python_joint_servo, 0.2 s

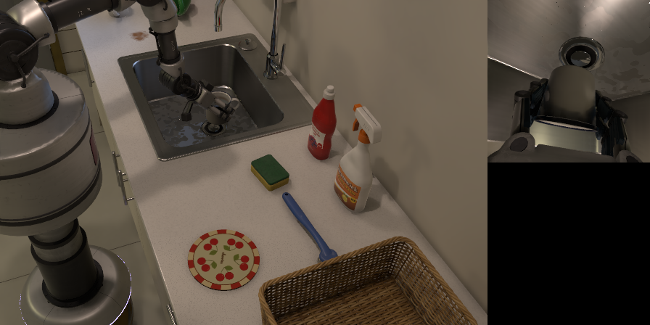R joints -19 78 96 0 -35 0, 595 200 824, 63 22 -75, -34 94 -1, 82. Torso joints 212. Camera 128 -1029 1879, 30 64 -71, 92 -38 4
arm.servo_j([-0.340, 1.355, 1.671, -0.002, -0.615, -0.009])
arm.gripper.move(0.082)
torso.move(0.212)

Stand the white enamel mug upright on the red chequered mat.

arm.servo_j([-0.339, 1.315, 1.686, 0.002, -0.551, -0.084])
arm.gripper.move(0.063)
